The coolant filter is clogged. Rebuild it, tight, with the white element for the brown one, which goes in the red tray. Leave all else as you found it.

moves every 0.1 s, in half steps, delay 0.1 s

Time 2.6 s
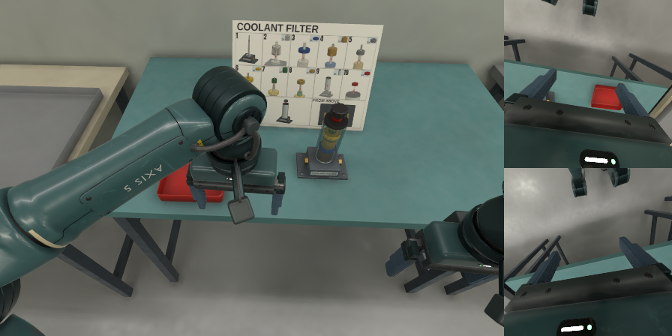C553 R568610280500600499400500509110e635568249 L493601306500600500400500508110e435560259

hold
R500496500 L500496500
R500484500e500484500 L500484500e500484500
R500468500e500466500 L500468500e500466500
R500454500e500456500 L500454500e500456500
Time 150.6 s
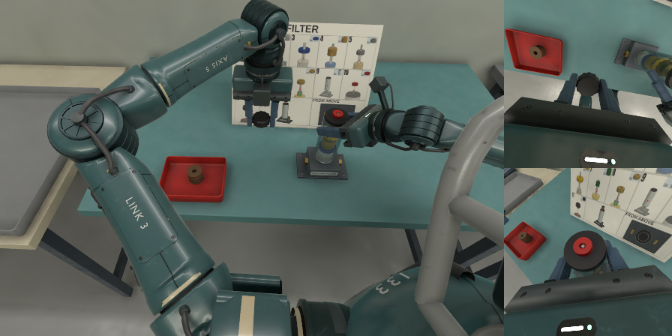C553 R544619372443556560573500568056e645599314 L503606361500600500600500501039e448563310

R500510500 L497468502500462500500
R500506500 L498482501500478500500
R500504500 L500492500500490500500
L500496500
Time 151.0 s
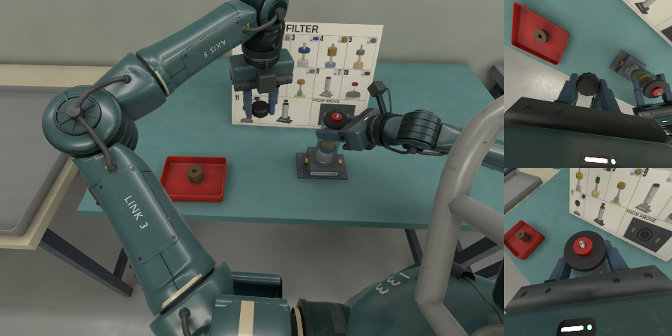C553 R544621372443556560573500568056e645600313 L502600361500600500597500525039e450560310

hold
hold
hold
R500504500500500500524 L511502503500492500500
L526502505500484500500
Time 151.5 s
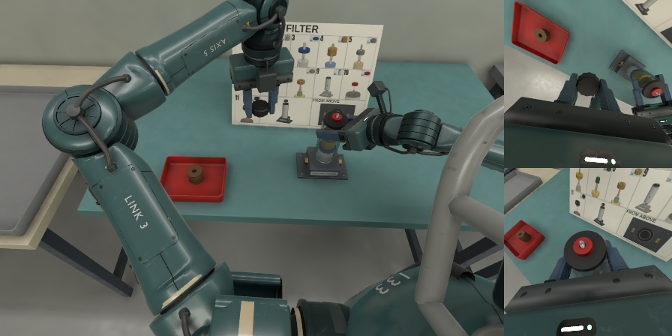C553 R544621372443556560573500568056e645600313 L502600361500600500597500525039e450560310

L550500509500470500500
R502500499 L574498513500456500500
R508496490 L592500516500444500500
R521494480 L603500518500438500500
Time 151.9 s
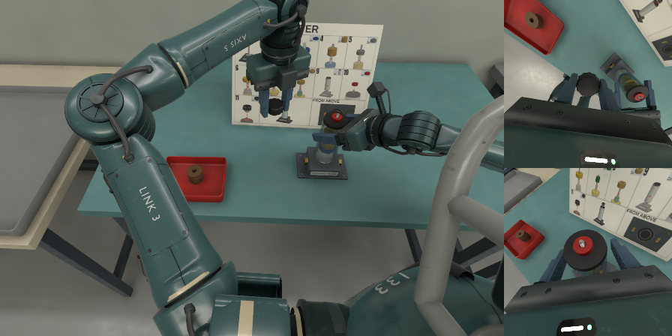C553 R544621372443556560573500568080e646601313 L512600363500600500589500546039e457557314

R534490464 L609500520500436500500
R546488453e551488468 L606500519499436498500
R555484440 L592500516502442499500
R560484434 L574500513502454499500
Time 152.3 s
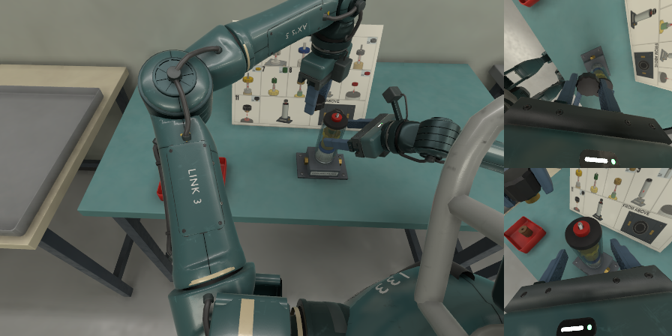C553 R551619364443556560573500568080e653599309 L535600368500600499558501582039e478555321

R562486433 L549500507502470499500
R556490439 L528500504500482500500
R541492453 L511500503
R526496470 L504500502500498500500
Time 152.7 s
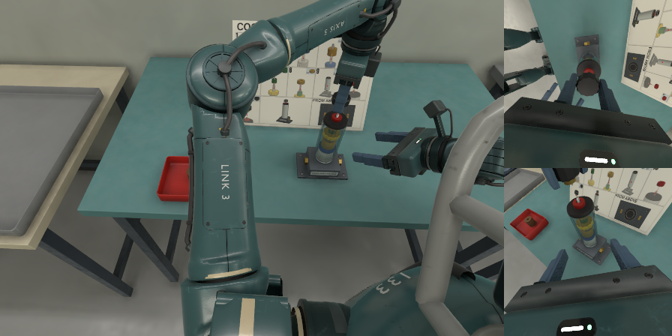C553 R562617352443556561573500568080e667597297 L547600369500600500537500593039e489554322

R512498485
R504500495 L500500500
hold
hold
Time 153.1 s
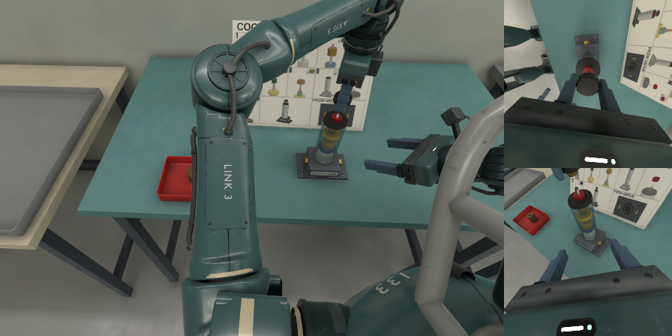C553 R567616346443556560573500568080e670597292 L548600370500600500534500594039e490554322

L500504500
L500510500
L500518500
L498524501
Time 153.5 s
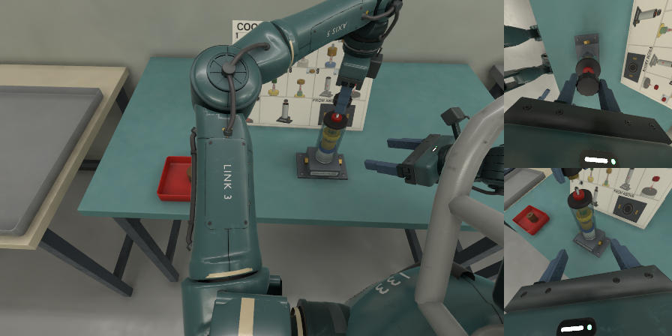C553 R567616346443556560573500568080e670597292 L548602370500600500535500594039e490555323

L497524499
L500520500
L500516500
L500512500e499498498
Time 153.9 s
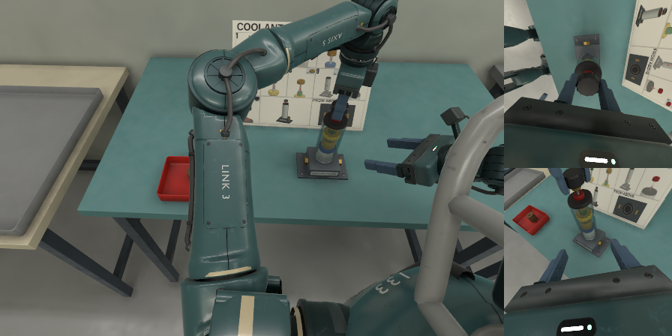C553 R567616346443556560573500568080e670597292 L547606370500600500535500594039e489556323

L500508500
hold
hold
L498504501500524500500
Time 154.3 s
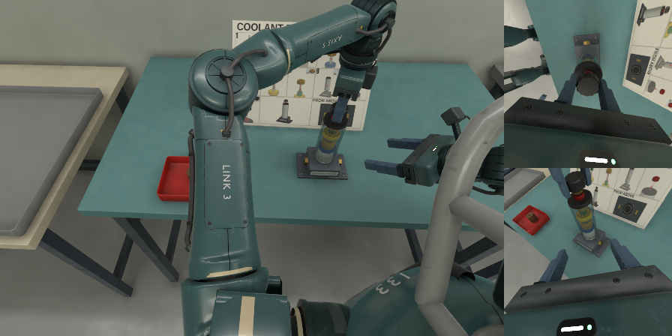C553 R567616346443556560573500568080e670597292 L548607370500600500535500594039e489556323

L498504501500552500500
L498504501500580500500
L498504501500600500500
L498504501500610500500
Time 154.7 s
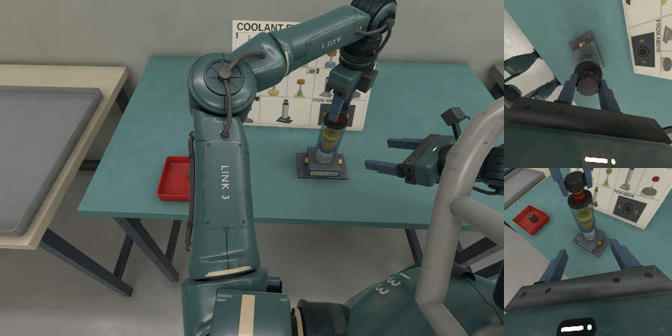C553 R567616346443556560573500568080e670597292 L548607370500600500572500570039e488558324

L498504501500612500500
L498504501500612500500
L498504501500612500500
L498504501500614500500
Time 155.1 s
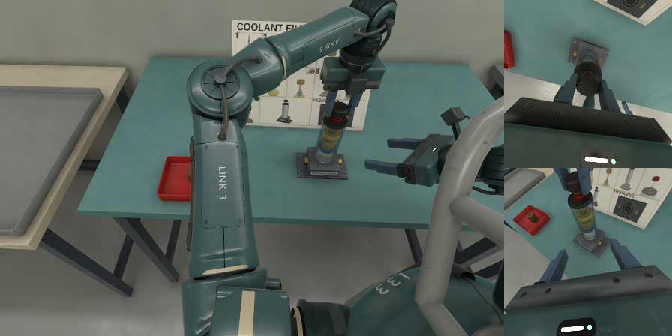C553 R567616346443556560573500568080e670597292 L548608370500600500600500495039e488561325

L498504501500614500500
L498504501500612500500
L498502501500612500500
L498502501500614500500e498506501
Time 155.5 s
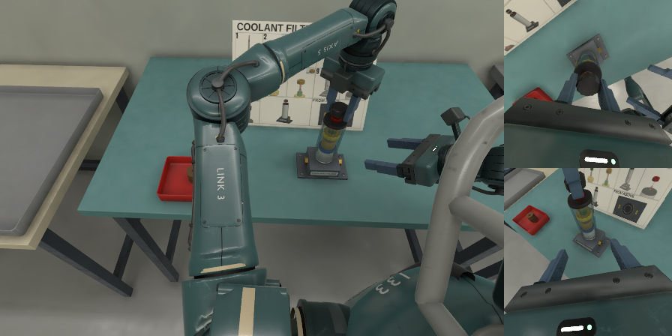C553 R567616346443556560573500568080e670597292 L548608370500600500563500422039e487564326

L500502500500614500500
L500502500500612500500
L500502500500612500500
L500502500500612500500
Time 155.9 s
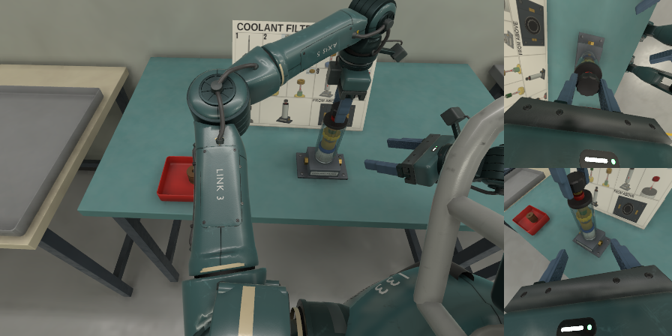C553 R567616346443556560573500568080e670597292 L548608370500600500484500401039e487565327

L500502500500612500500
L500502500500612500500
L500502500500612500500
L500502500500610500500
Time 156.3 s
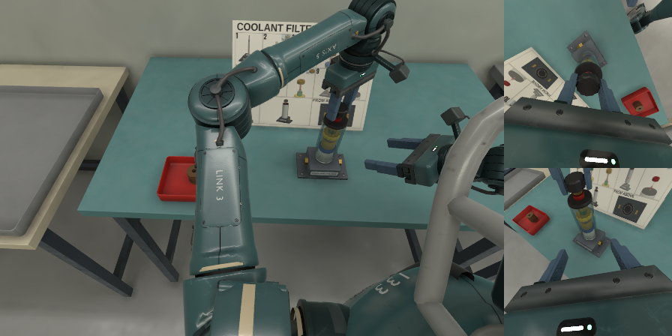C553 R567616346443556560573500568080e670597292 L548608370500600500416500446039e487568327

L500502500500610500500
L500502500500612500500
L498502501500610500500e497500499
L498502501500590500500
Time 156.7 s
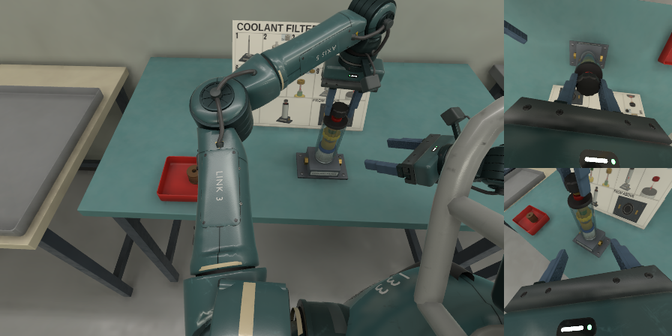C553 R567616346443556560573500568080e670597292 L548608370500600500403500526039e488569328

L498502501500564500500
L498502501500536500500
hold
hold
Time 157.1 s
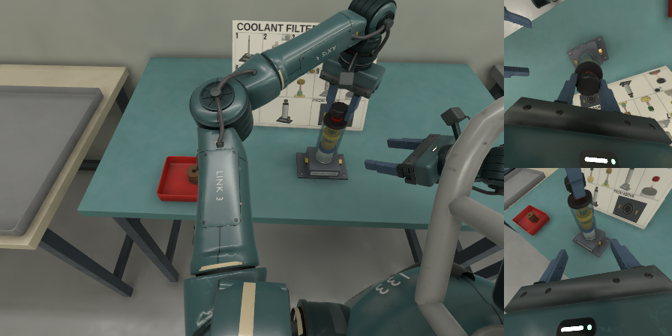C553 R567616346443556560573500568080e670597292 L548608370500600500422500562039e488569328

hold
L497498499
L497494499
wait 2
L498494501500468500511
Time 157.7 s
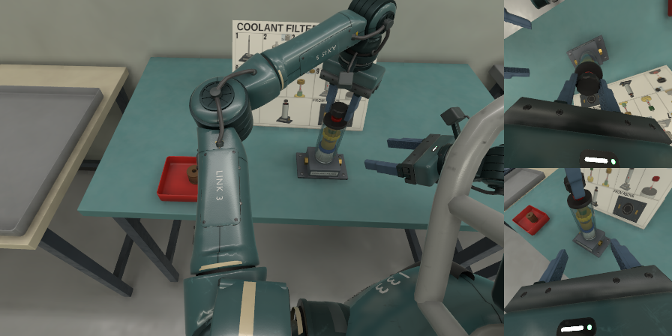C553 R568616347443556560573500568080e670597292 L548608370500600500422500563039e488569328

L498494501500434500500
L499496498500410500500
L502500499500396500500
L500500500500390500500
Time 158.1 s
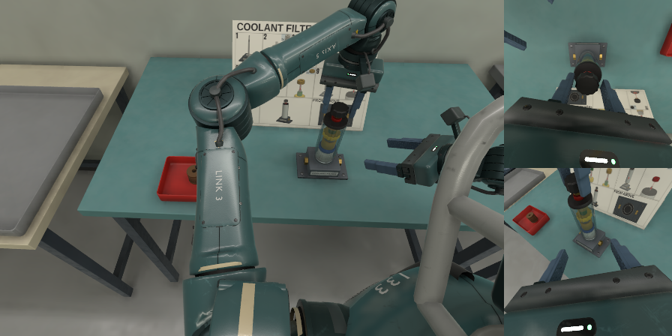C553 R567616346443556560573500568080e670597292 L547607370500600500401500516050e488568328

L500500500500388500500
L500500500500388500500
L500500500500388500500
L500500500500390500500
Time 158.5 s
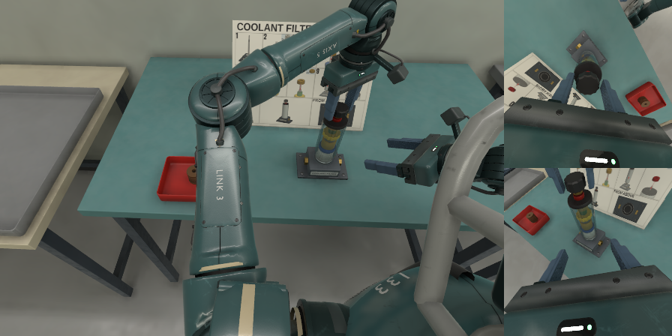C553 R567616346443556560573500568080e670597292 L547607370500600500422500437050e488567327

L500500500500390500500
L502500499502388499500
L502500499502388499500e497486495
L500500500500388500500
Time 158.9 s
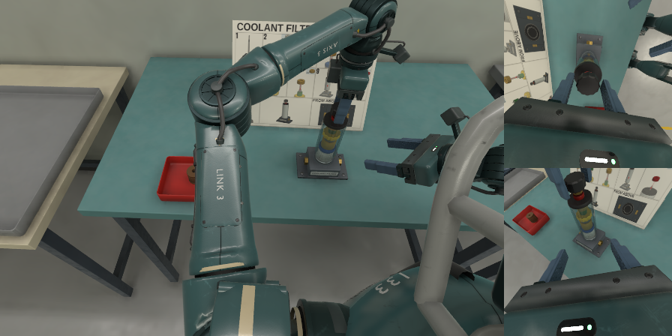C553 R567616346443556560573500568080e670597292 L548607370500600500494500400050e488566327

L500500500499388498500
L500502500500390500500
L500500500500390500500
L500500500500388500500
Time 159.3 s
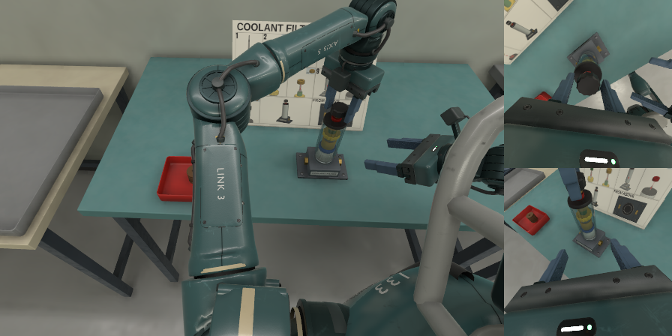C553 R567616346443556560573500568080e670597292 L548607370500600500570500428050e487563326

L500500500500388500500
L500500500500388500500
L500500500500388500500e500482493
L500500500500388500500
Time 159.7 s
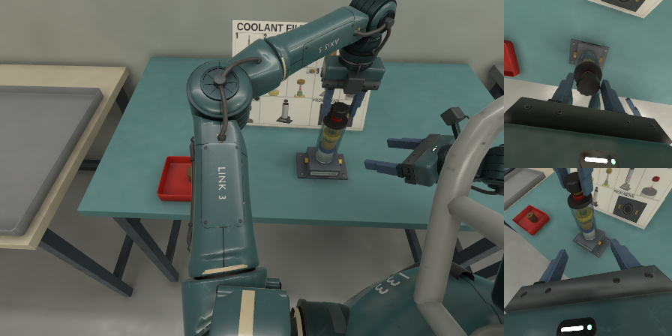C553 R567616346443556560573500568080e670597292 L548607370500600500600500505050e488561325

L500502500500390500500
L500502500500390500500
L500500500500388500500
L500500500500388500500
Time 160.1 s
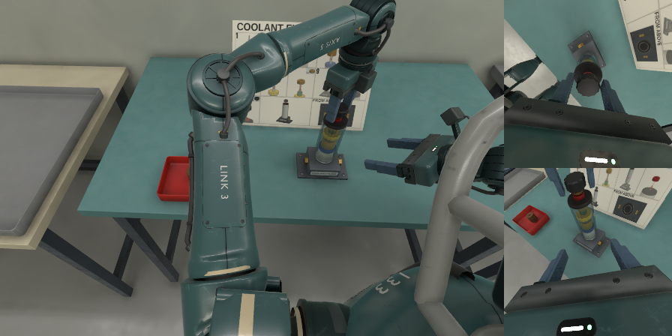C553 R567616346443556560573500568080e670597292 L547608370500600500564500577050e488558324

L502500499500392500500
L500500500500404500500
L500500500500428500478
L500500500500488500500
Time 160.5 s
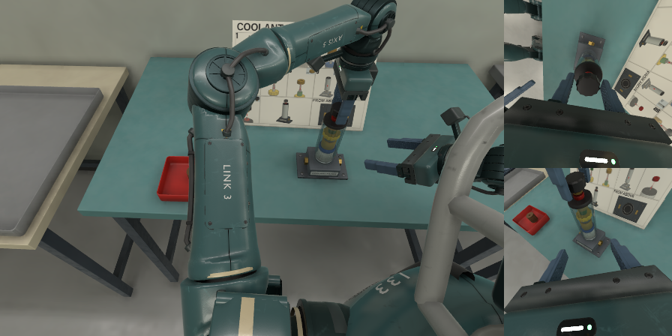C553 R567616346443556560573500568080e670597292 L547607370500600500494500600050e489555323

L500500500500548500500
L500500500499586498500
L500500500500604500500
L500500500500610500500
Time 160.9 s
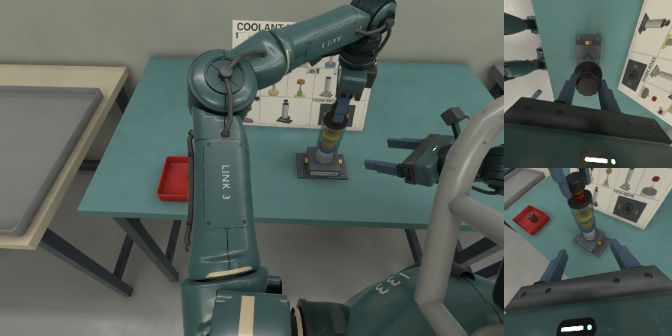C553 R567616346443556560573500568080e670597292 L548607370500600500532500595039e488556323

L500500500500612500500
L500500500500612500500e499508503
L500500500500612500500
L500500500500612500500
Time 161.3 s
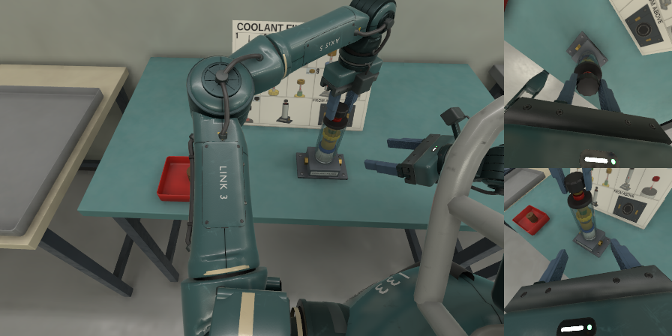C553 R567616346443556560573500568080e670597292 L548608370500600500592500540039e488559325

L500500500500612500500
L500500500500612500500
L500500500500610500500
L500500500500610500500
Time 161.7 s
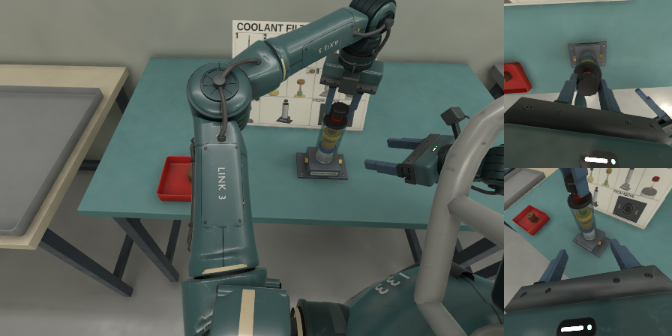C553 R567616346443556560573500568080e670597292 L548608370500600500591500458039e488562326

L500500500500612500500
L498500501500612500500
L498500501500612500500
L498500501500612500500
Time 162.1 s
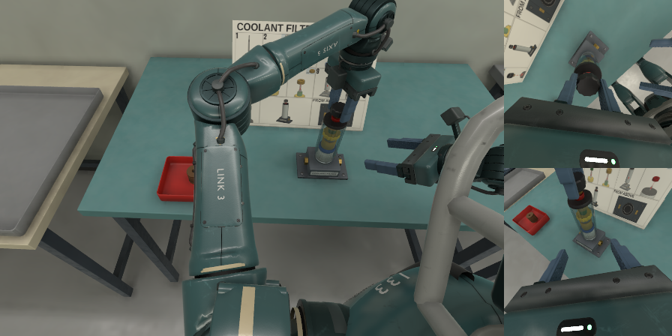C553 R567616346443556560573500568080e670597292 L548608370500600500530500405039e488565327

L498500501502612499500e499502503
L498500501502612499500
L498500501500610500500
L498500501500610500500
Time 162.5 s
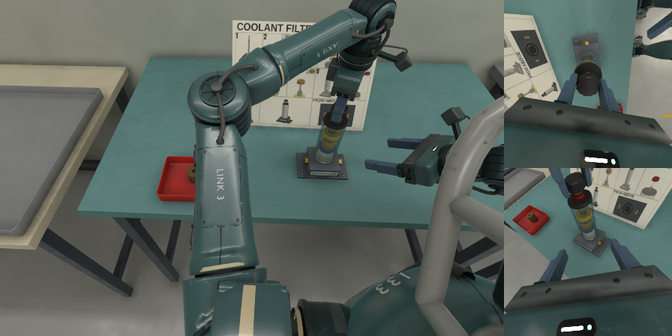C553 R568616346443556560573500568080e670597292 L548608370500600500449500414039e487566327

L498500501502612499500
L498500501502612499500
L498500501502612499500
L498500501500612500500
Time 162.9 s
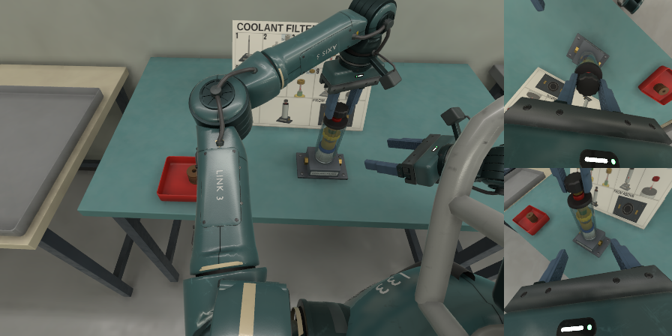C553 R568616346443556560573500568080e670597292 L548608370500600500402500479039e488568328

L498500501500608500500
L498500501500596500500
L498500501500580500500
L498500501500548500500
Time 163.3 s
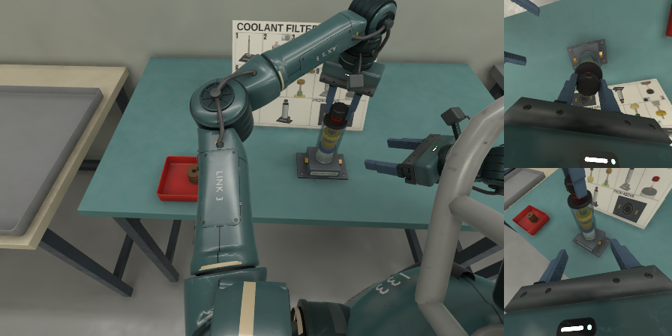C553 R568616346443556560573500568080e670597292 L548608370500600500415500552039e488570328

hold
hold
hold
L498500501500466500511
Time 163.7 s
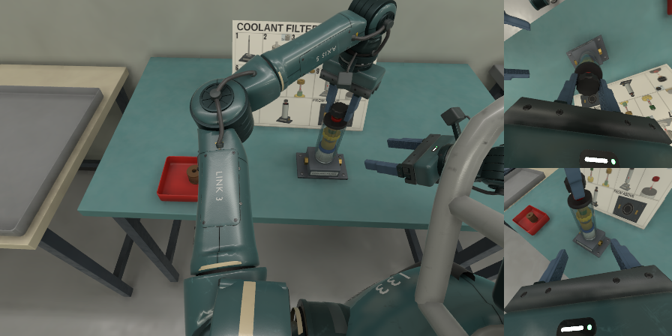C553 R568616346443556560573500568080e670597292 L548608370500600500423500564039e488570328

L498500501500432500500
L500500500500408500500
L502498499500396500500e500486496
L502498499500390500500
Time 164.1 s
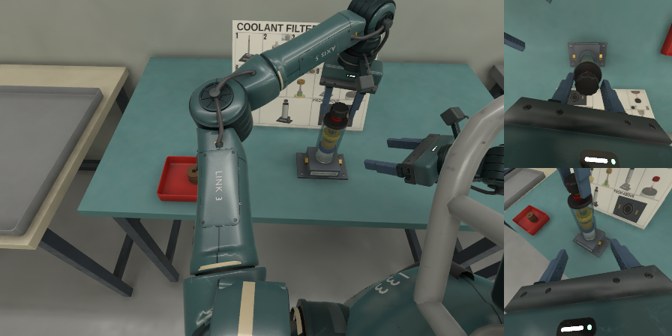C553 R567616346443556560573500568080e670597292 L547608370500600500401500517050e488570328

L500500500500388500500
L500502500499388498500
L500500500502388499500
L500500500500388500500
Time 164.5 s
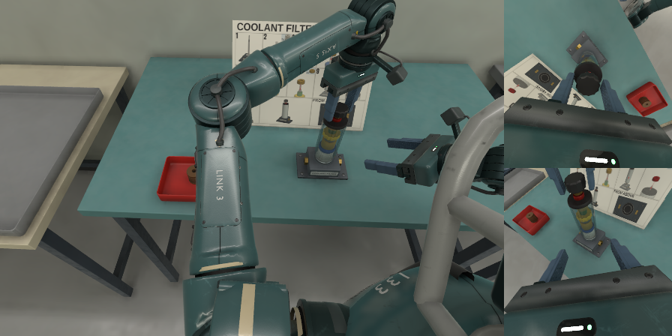C553 R567616346443556560573500568080e670597292 L548608370500600500416500446050e488568327

L500500500500390500500
L500500500500390500500
L500500500500388500500
L500500500500388500500
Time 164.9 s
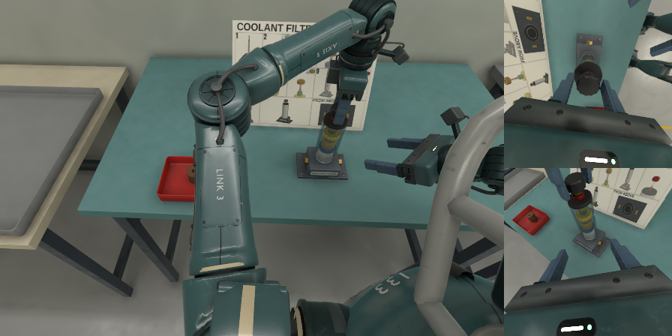C553 R567616346443556560573500568080e670597292 L547608370500600500493500400050e487566327

L502500499500388500500
L502500499500388500500e501482494
L500500500500390500500
L500500500500390500500
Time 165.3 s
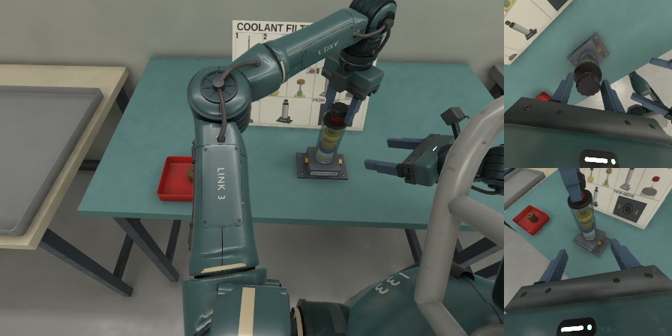C553 R567616346443556560573500568080e670597292 L548608370500600500570500428050e488564326

L500500500500388500500
L500500500500388500500
L500500500500388500500
L500500500500390500500
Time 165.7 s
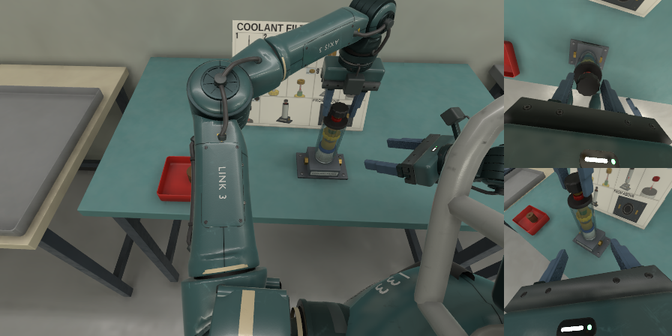C553 R567616346443556560573500568080e670597292 L548608370500600500600500504050e488561325

L500500500500388500500
L500500500500388500500
L500500500500390500500
L500500500500390500500
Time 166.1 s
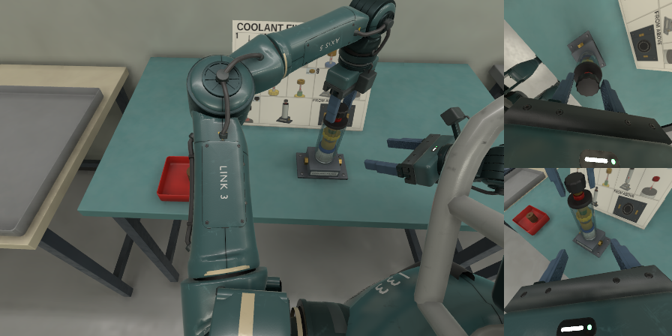C553 R567616346443556560573500568080e670597292 L548608370500600500564500577050e488559324

L500500500500390500500
L500500500500402500500
L500500500500426500478
L502500499500486500500
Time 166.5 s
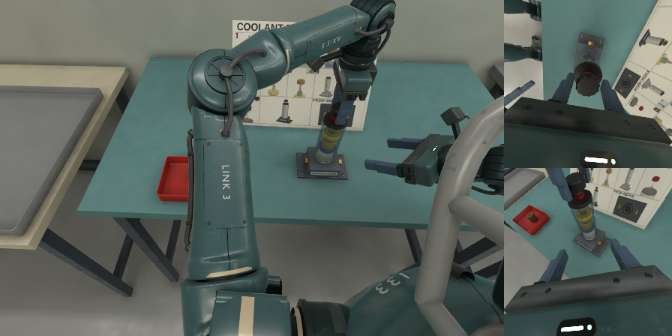C553 R567616346443556560573500568080e670597292 L547608370500600500494500600050e488556323

L500500500500548500500e500500500
L500500500500588500500
L500500500500604500500
L500500500500610500500
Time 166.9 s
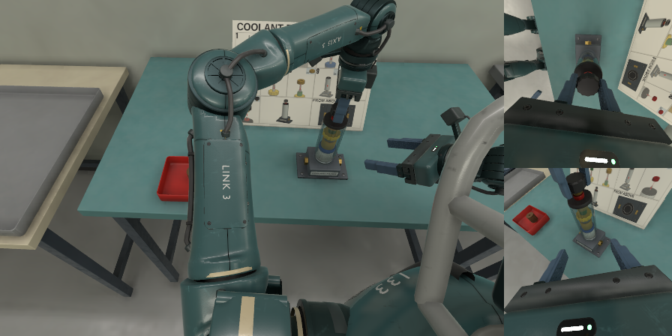C553 R567616346443556560573500568080e670597292 L548608370500600500532500595038e488556323

L500500500500612500500
L500500500500612500500
L500500500500612500500
L500500500500612500500
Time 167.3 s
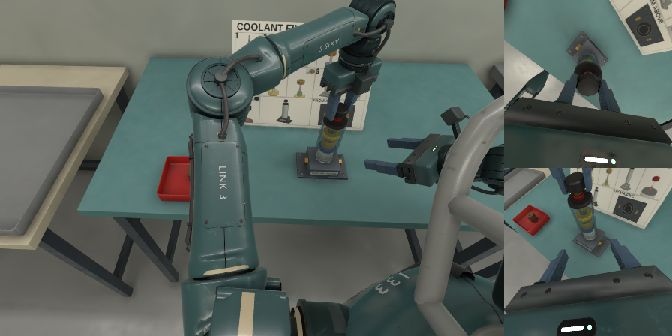C553 R567616346443556560573500568080e670597292 L548608370500600500592500540038e488560325

L500500500500612500500
L500500500500610500500
L500500500500610500500
L500500500500612500500
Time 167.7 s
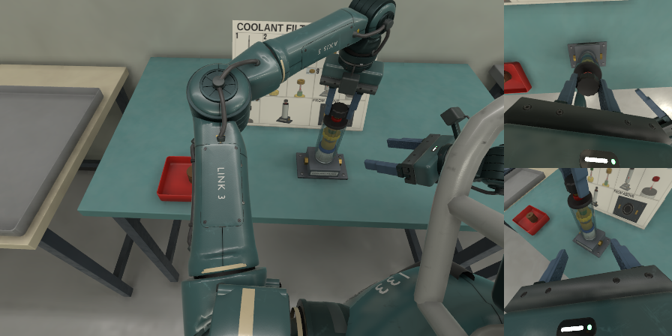C553 R567616346443556560573500568080e670597292 L548608370500600500591500459038e487563326

L500500500500612500500
L500500500500612500500e500502500
L500500500502612499500
L500500500502612499500
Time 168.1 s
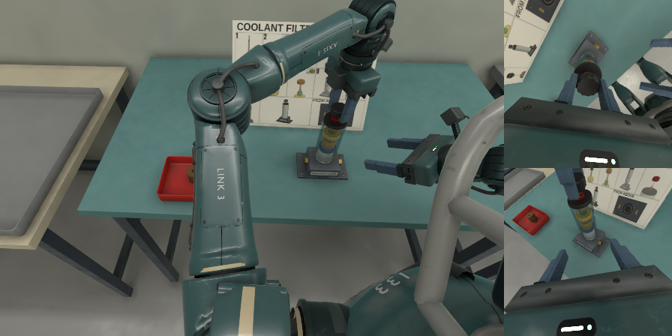C553 R567616346443556560573500568080e670597292 L548608370500600500530500405038e488565326

L498500501500612500500
L498500501500612500500
L498500501502612499500
L498500501502612499500
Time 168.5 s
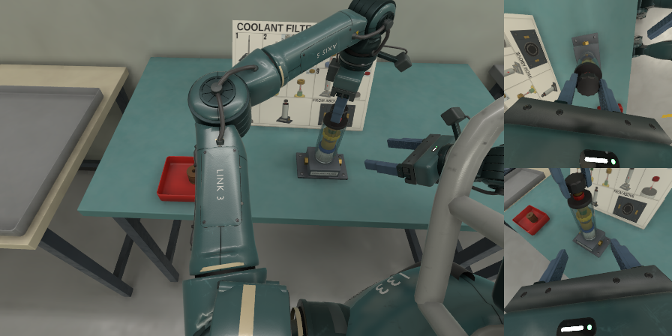C553 R568616346443556560573500568080e670597292 L548608370500600500449500414038e487567327

L498500501502610499500
L498500501502610499500
L498500501502612499500
L498498501502612499500
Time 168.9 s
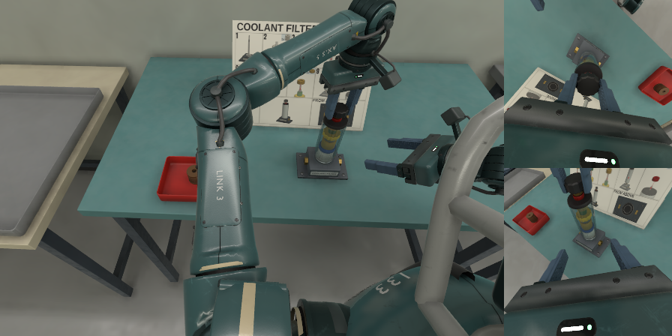C553 R568616346443556560573500568080e670597292 L548608370500600500402500479038e488569328

L498498501502610499500
L498498501502598499500
L498498501500578500500
L498498501500546500500
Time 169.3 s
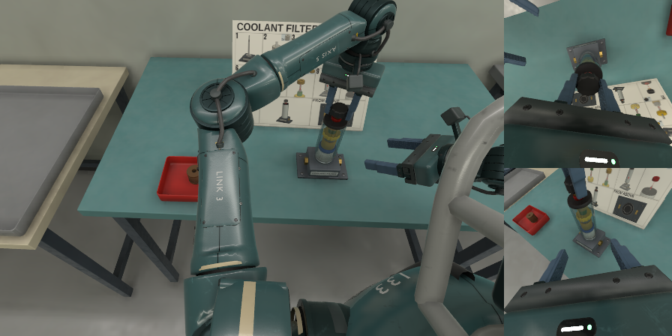C553 R568616346443556560573500568080e670597292 L548608370500600500415500553038e488570328

hold
hold
hold
L498498501500468500511
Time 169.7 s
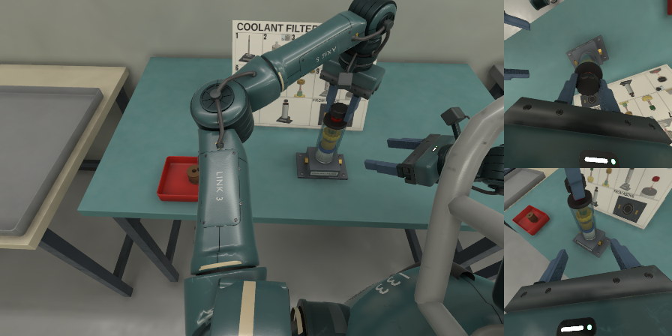C553 R567616346443556560573500568080e670597292 L548608370500600500423500564038e488571328

L498498501500434500500
L500500500500408500500e498490497
L502500499500394500500
L502500499500390500500
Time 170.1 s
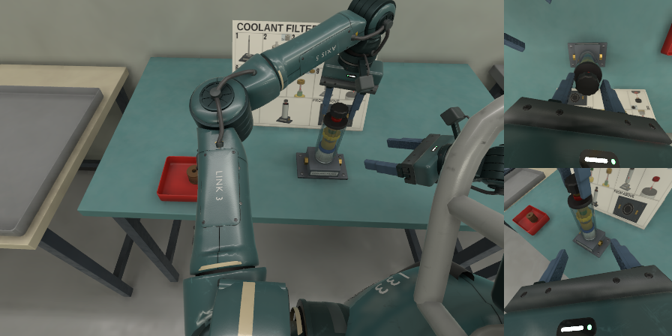C553 R567616346443556560573500568080e670597292 L547608370500600500401500517049e488569328

L500500500502390499500
L500500500502388499500
L500500500499388498500
L500500500499388498500
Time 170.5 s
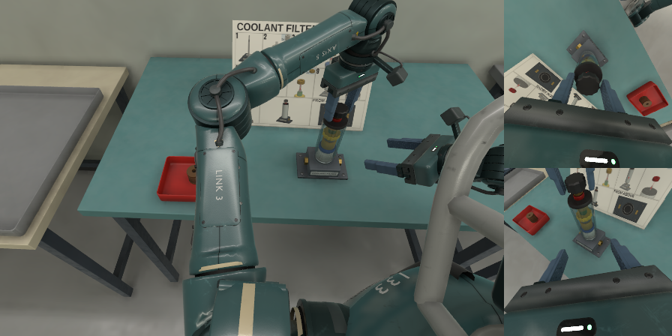C553 R567616346443556560573500568080e670597292 L548608370500600500421500438049e487568327

L500500500500388500500
L500500500500388500500e500486496
L500500500500390500500
L500500500500390500500
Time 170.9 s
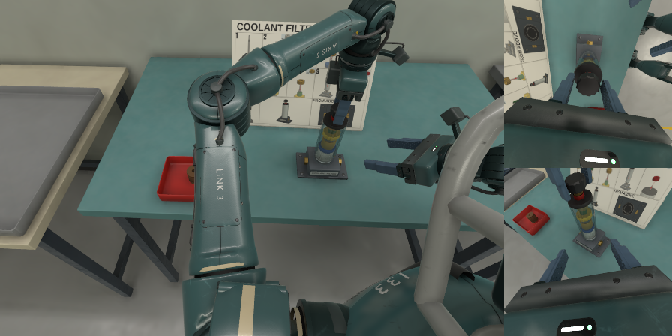C553 R567616346443556560573500568080e670597292 L548608370500600500493500400049e487566327

L500500500500388500500
L500500500500388500500
L500500500500388500500
L500500500500388500500
